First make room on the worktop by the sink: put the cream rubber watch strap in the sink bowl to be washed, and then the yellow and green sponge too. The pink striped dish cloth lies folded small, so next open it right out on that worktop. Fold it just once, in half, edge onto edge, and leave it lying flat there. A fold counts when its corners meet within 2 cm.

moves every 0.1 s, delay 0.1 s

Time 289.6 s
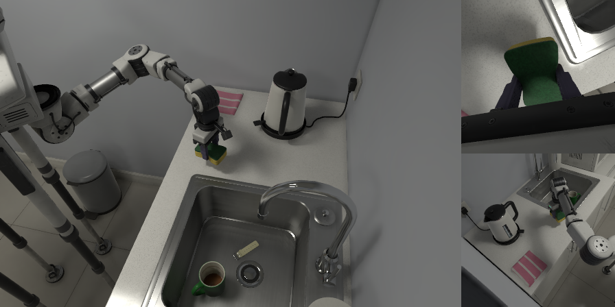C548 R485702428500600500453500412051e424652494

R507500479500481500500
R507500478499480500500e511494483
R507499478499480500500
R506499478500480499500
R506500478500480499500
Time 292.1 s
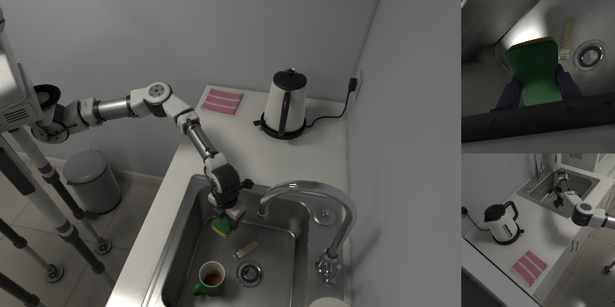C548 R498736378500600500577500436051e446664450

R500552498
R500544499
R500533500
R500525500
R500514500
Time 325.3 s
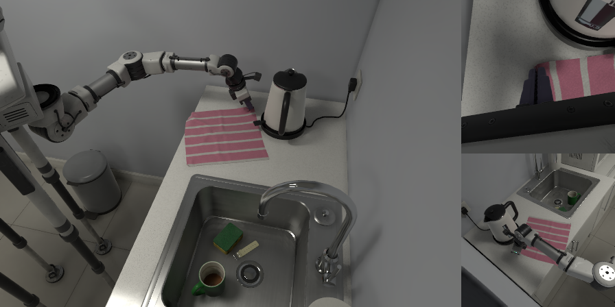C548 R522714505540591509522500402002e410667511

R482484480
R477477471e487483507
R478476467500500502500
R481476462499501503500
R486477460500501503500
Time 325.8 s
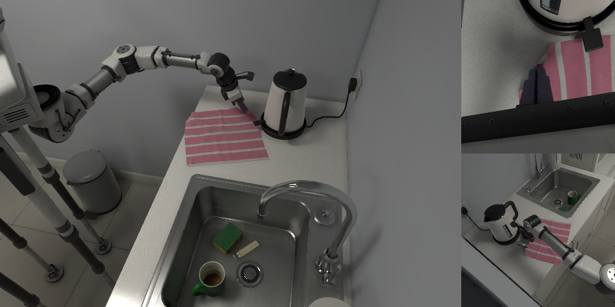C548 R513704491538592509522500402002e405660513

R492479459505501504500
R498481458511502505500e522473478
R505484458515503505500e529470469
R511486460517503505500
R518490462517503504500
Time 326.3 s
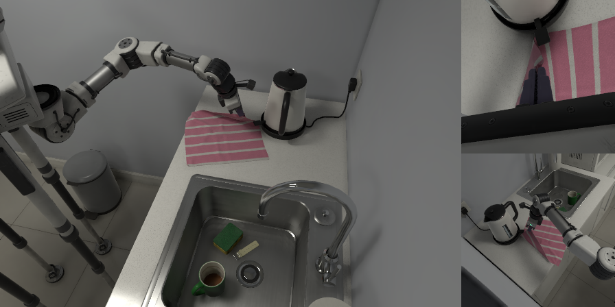C548 R512695471532592524517519403002e416649501

R525493464517503504500
R531498467517503503500
R534502470517503503500e537498444
R531509472515503502500e532504448
R527514474512502501500e526508453
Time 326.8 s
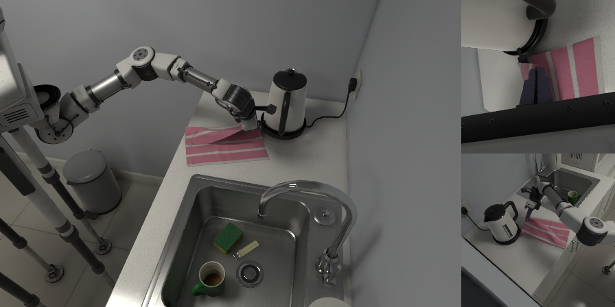C548 R527695454528583548511547412002e434647476

R522521476509501501500
R519524478506501500500
R514524480505501500500
R510522483504500500500
R506514489503500500500
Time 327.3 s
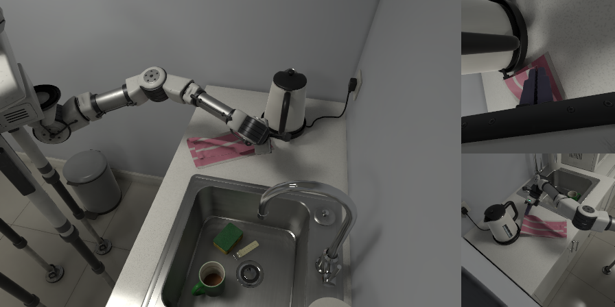C548 R535706443528578557509556418002e443655459

hold
hold
hold
hold
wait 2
R503502510500496498500
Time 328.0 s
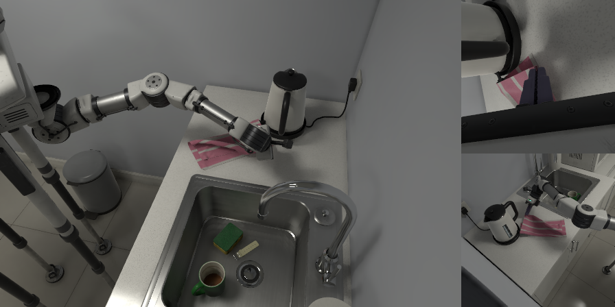C548 R536707442528577557509557419002e443656457

R506504519499493496500
R508507525499491495500
R509509524499491496500
R509511520499491497500
R509512516499492498500
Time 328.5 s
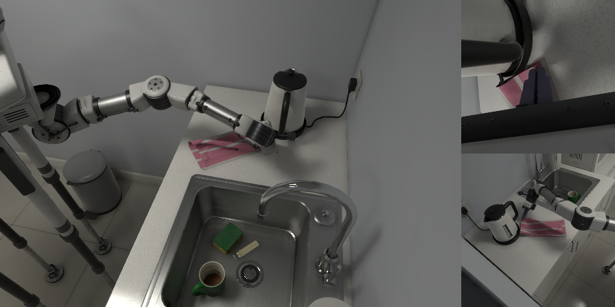C548 R539711453524576560524555420002e444660457

R505508509500495498500
R502503504
hold
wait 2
R500500500
R500500500500499500514
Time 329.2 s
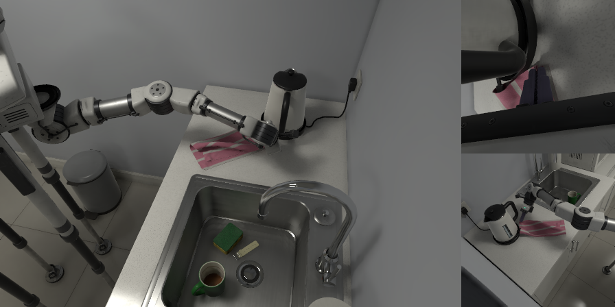C548 R541713455523576561528554421002e445662456

hold
hold
hold
hold
hold
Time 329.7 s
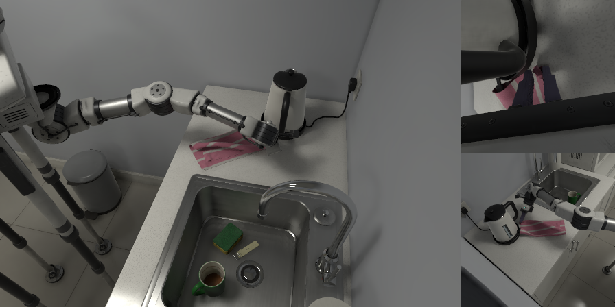C548 R541713455522576561529554421016e445662455

R499495496497501500500
R496487490492501498500e495485512
R488480485487501497500
R478478484483501496500
R471479485481501496500
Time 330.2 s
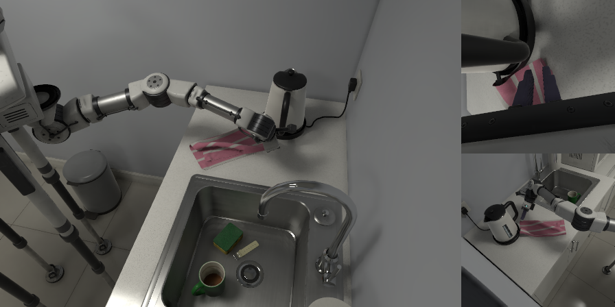C548 R536707450526584548530541414016e441656464

R467480487480501495500
R465482487480501495500e473490550
R463485488480501496500e471494548
R460489489482500497504e470497544
R455494489486500497500
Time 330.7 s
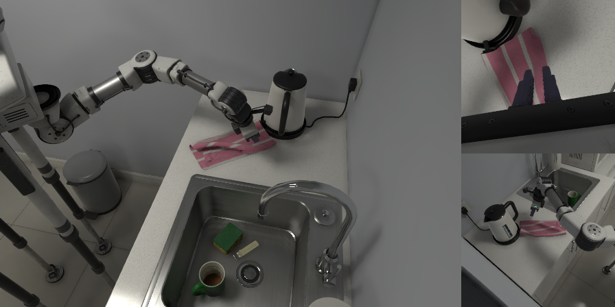C548 R519698444534592519531508405016e428651488

R450500489491498498503
R445507489495497500500
R443512490498496501500e477498523
R443514491499496501500
R448513493500496501503
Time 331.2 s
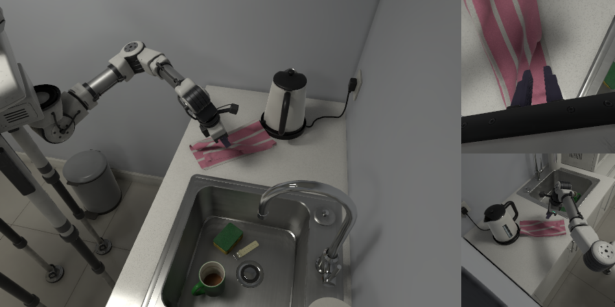C548 R492701439536593513535500406019e416651502

R457511494500497501500
R471508496500498501500
hold
R497501499
hold
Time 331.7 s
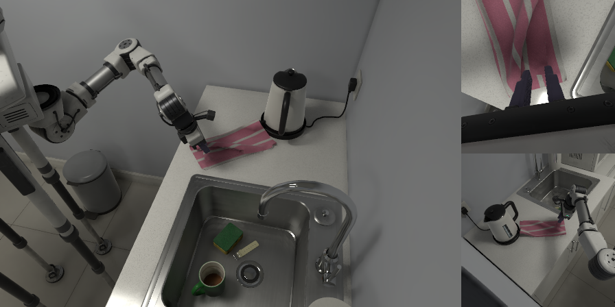C548 R480704437535593514538500408022e412652506

hold
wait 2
R499511493500502498500e503501497
R498521487501504497500
R500525487501505497500
R503522493
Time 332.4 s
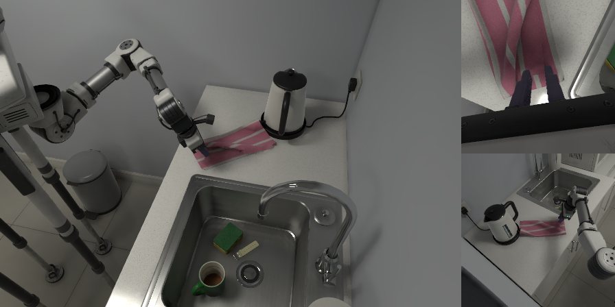C548 R480709434537592514535500406022e414654505

R505519499
R506516501
R504510501
R502504501
hold
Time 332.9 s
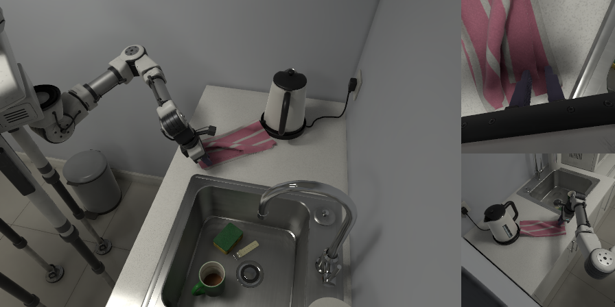C548 R482716433538591513533500406022e416658504

hold
R500501500
R500500500500500500490
R501499500500500500490
R500499500500500500490
hold
R500500500500500500494
R500500501500500500494
R500500500500500500494
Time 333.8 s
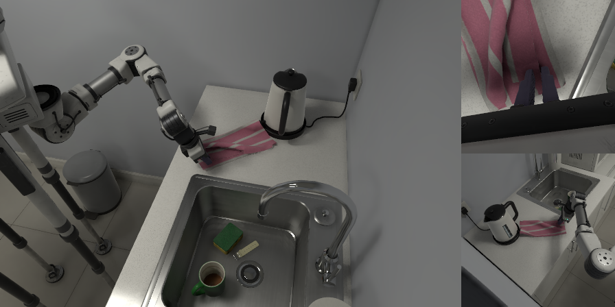C548 R482716433538591514534500406012e416658504

R500500500
hold
hold
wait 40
R500499500
R499491497e500491498
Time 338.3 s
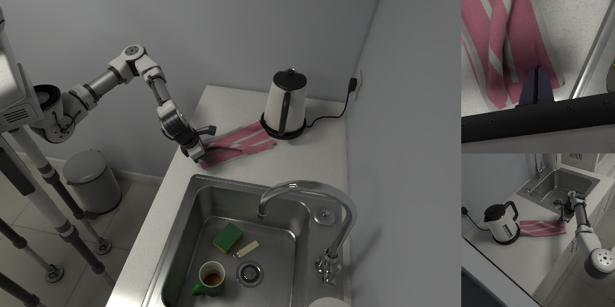C548 R482716433538591513534500406004e416658504

R498483494
R498485494500500500495
hold
hold
R500500501
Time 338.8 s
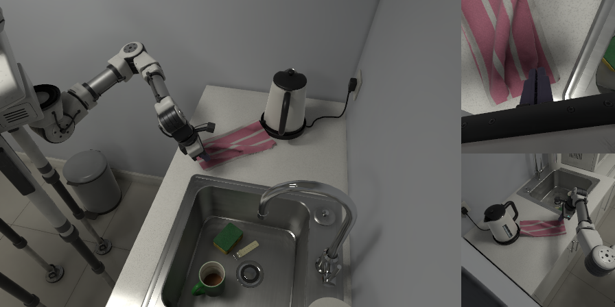C548 R481711432538591513534500406001e416654503

hold
hold
hold
R500493495505500502500
R500486490510499504500
R500480484515499506500
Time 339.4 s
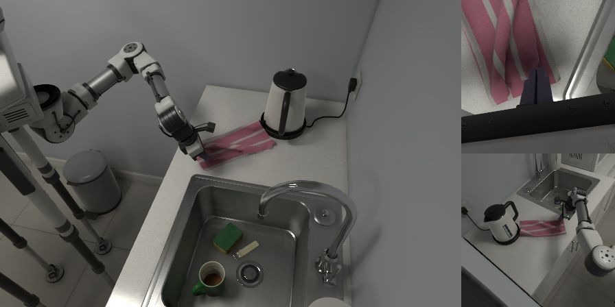C548 R481709431537591517533504406001e419651499

R501479483517498508500
R501483484518498508500
R502490486518498507500e524482453
R503497488518498507500e521487455
R502502489517498506500
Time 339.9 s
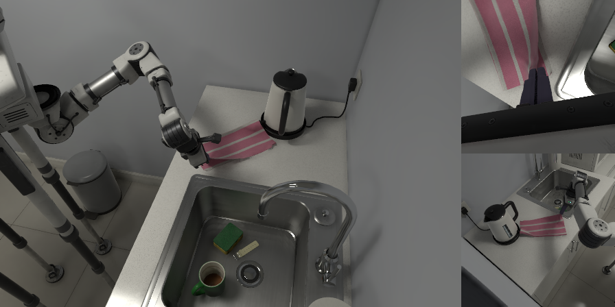C548 R481702423525586544534535413001e432641477

R499508495512498505500
R495514501507499503500
R492518507
R491518508
R494512506
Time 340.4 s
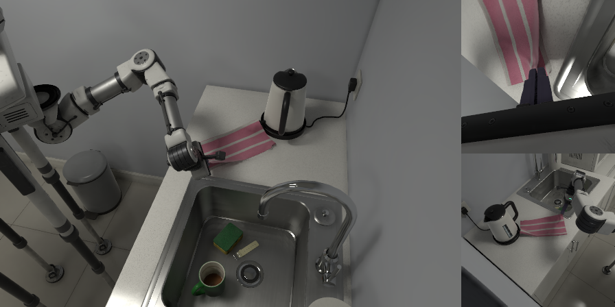C548 R480707422518580557532550420001e435644472

hold
R500500500
hold
hold
R499489508497500498500
R499479516494500497500e482486525
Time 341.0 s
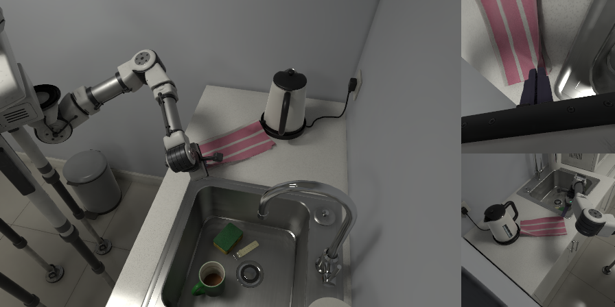C548 R479708424519581556533549419001e434644474

R498471523491500496500e474483533
R498471522491500496500e474486531
R499479515496500498500e483491519
R500489506501500501500e496494502
R501504495507500504500
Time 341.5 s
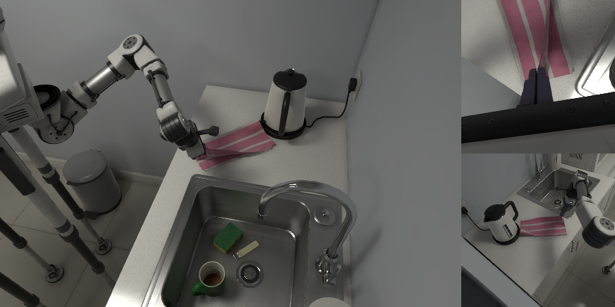C548 R478697433523585548535539415001e425638485

R501514488511500505500
R501521485509500504500
R500522486
R499522488
R499521489e509510490
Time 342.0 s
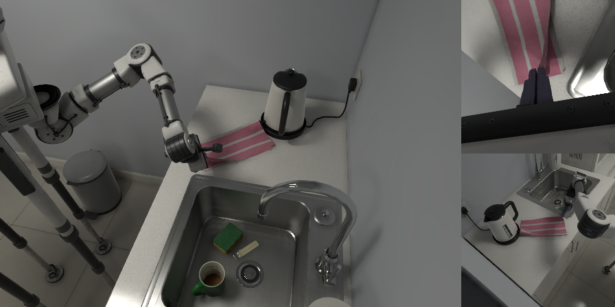C548 R478706427518580557532550420001e433642475

R500514493e505504493
R500505497e501499497
hold
hold
hold
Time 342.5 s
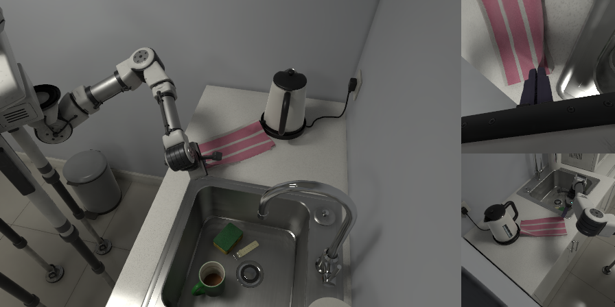C548 R478709425518580557532550420001e434643473

R501508498
R502514496500500500515
R502513496
hold
hold
hold
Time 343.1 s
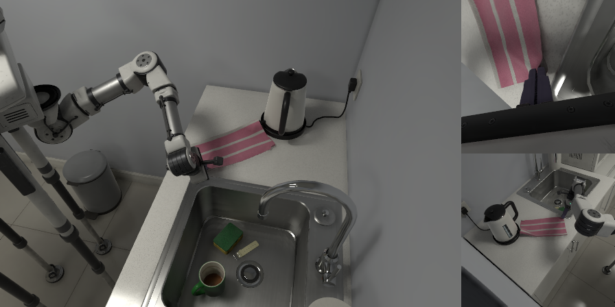C548 R479713423518580557533550420011e436646472

R500500500
R499499500
R498493496495499500500
R498486492490498500507
R502482497485497501500
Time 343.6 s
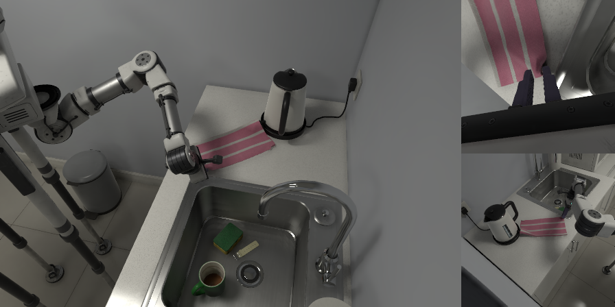C548 R478711422518584552534545417016e435645474

R508482505482496501521
R514486515481495501500
R517490521481496500515
R519492524481496500500e481513534
R519493525481496501511e481513531
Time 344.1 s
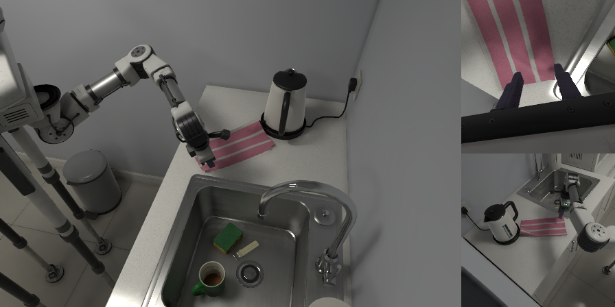C548 R485704429514596524539517410051e426649490

R521498526483496502500
R523504529485497504503
R525514531489498507500
R525522531493499509500
R521525525496500507500e505516498
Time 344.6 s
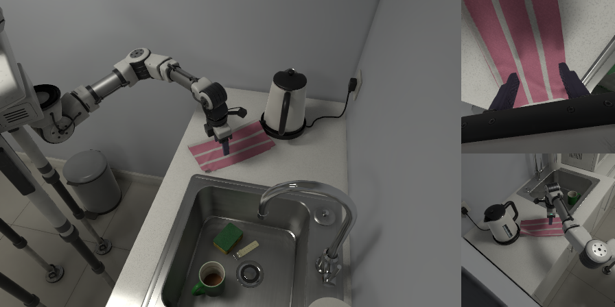C548 R496708443504600502543500410065e423659497

R514522517498500504500
R507519508
R502518502500500501504
R500513500
hold
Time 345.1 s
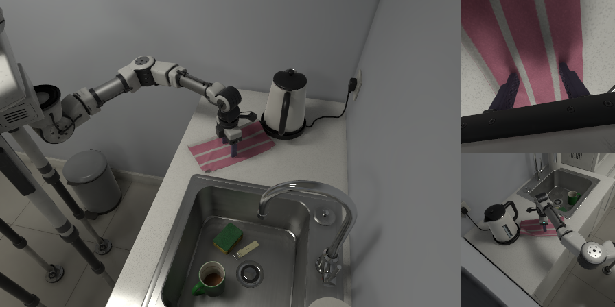C548 R500717448499600499543500410066e425664497

hold
R500502500501500500497
hold
hold
R500502500500500500500
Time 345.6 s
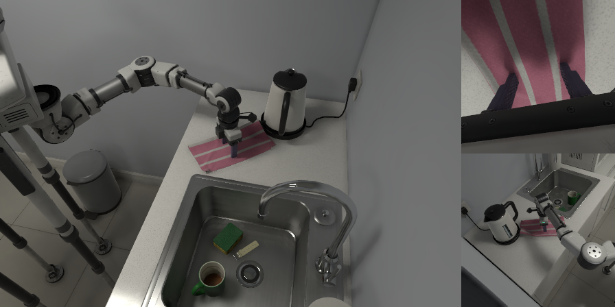C548 R500717448500600500543500410065e425664497

hold
hold
R490502499501502500500
R481502497501504500500
R475502495500505500504
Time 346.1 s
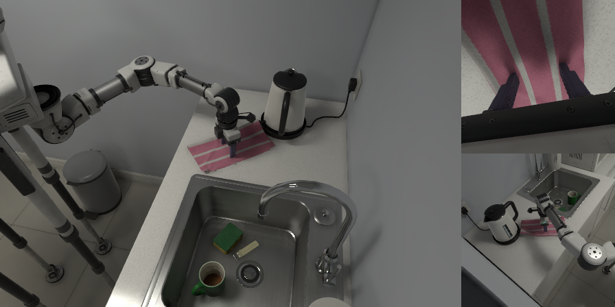C548 R497717447501600500541500409065e423664499

R477502494500506501500e490498510
R486502492500509501500
R496502491500513501500
R506502488500516501497
R512502488501517501500
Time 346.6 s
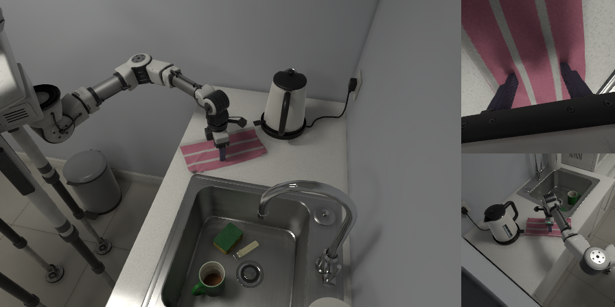C548 R492717443500600499524499403069e422664500

R514501489501515500500
R513499491500511499500
R511487493501506496500e504492494
R512472495501502492490e500483497
R523464493501500489500e503479492
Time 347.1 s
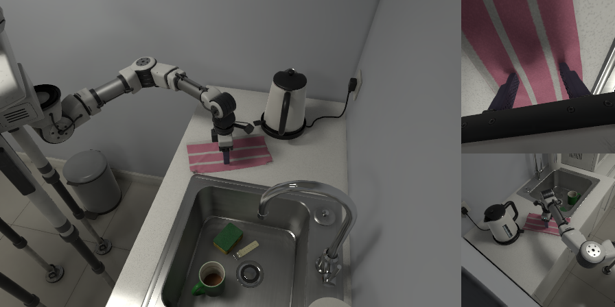C548 R498712439505600500508500400056e425662496

R537467491501499487490
R547470488502498486500
R547472489502498486495
R540475490501499488500
R531482493501499491500
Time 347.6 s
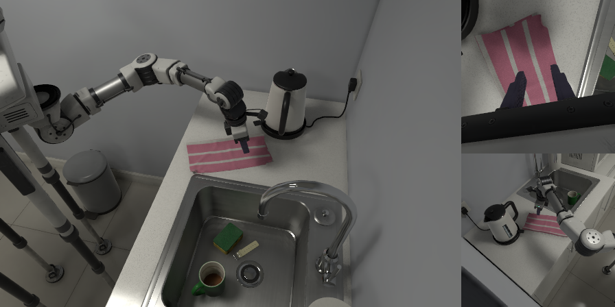C548 R518697434526597503511500401040e431655486

R518491496
R507496499500500497500
R501499500
hold
hold
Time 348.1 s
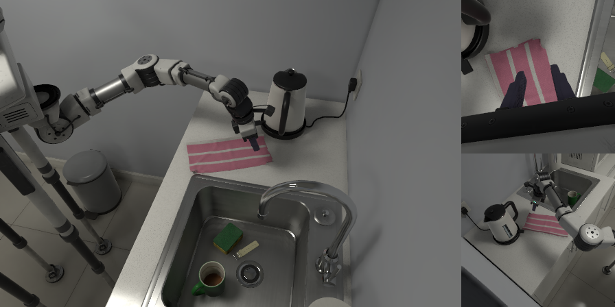C548 R523695433531595503511500401040e433655483

hold
R489492502500499502508e496491503
R478482504500497505521e492486506
R468472506499496506500e488482510
R464469507498495507531e486482512
R461468508499495508500
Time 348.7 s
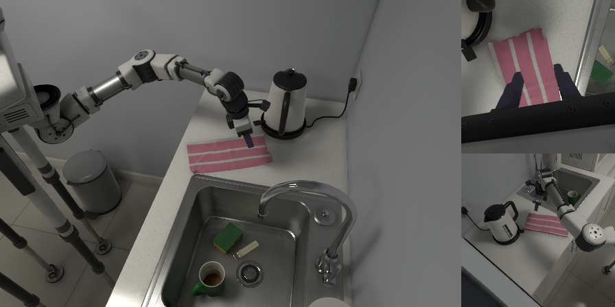C548 R513687435525597503515500401064e428649487

R462468507499495508509
R467474506499496507500
R475480505499497506500
R486489503
hold
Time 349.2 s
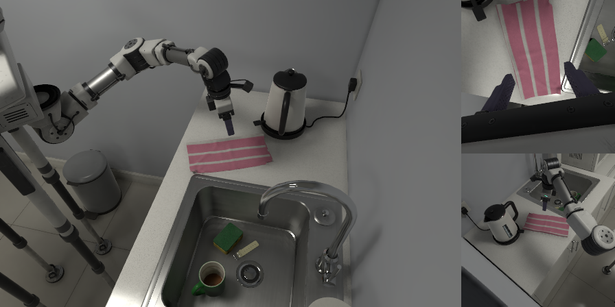C548 R498674438514599503521500402080e423643491

hold
hold
hold
hold
hold
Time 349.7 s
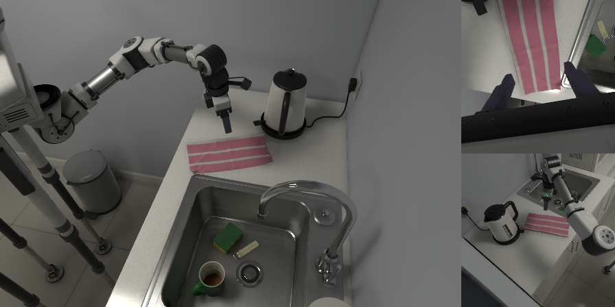C548 R497674438514599503521500402080e423643491

hold
hold
hold
hold
hold
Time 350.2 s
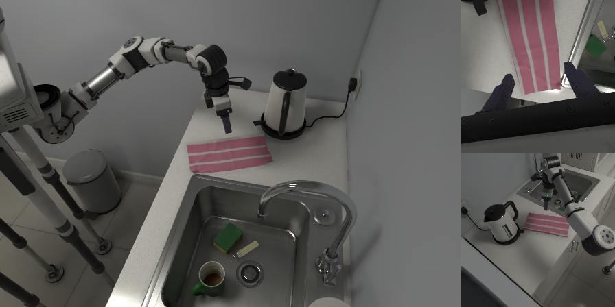C548 R497674438514599503521500402080e423643491

done
